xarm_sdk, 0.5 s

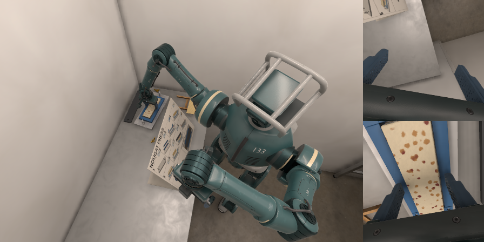R 96 -637 62, -17 -7 -98, 37 -93 1, 68. L 415 -28 455, 0 0 -100, 0 100 0, 110. Base. Camera 549 47 1073, -41 -37 -83, -67 74 0
right.set_servo_cartesian([95.7, -637.0, 61.5, 179.6, 10.6, 21.6])
right.set_gripper_position(523)
left.set_servo_cartesian([415.3, -27.8, 455.0, -180.0, 0.0, -180.0])
left.set_gripper_position(850)
base.move(0.0, 0.0, 0.0)

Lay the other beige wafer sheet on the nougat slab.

right.set_servo_cartesian([93.3, -633.6, 79.9, 179.7, 10.5, 21.4])
left.set_servo_cartesian([415.3, -27.8, 454.9, -180.0, 0.0, -180.0])
base.move(-0.1, 0.1, 0.0)
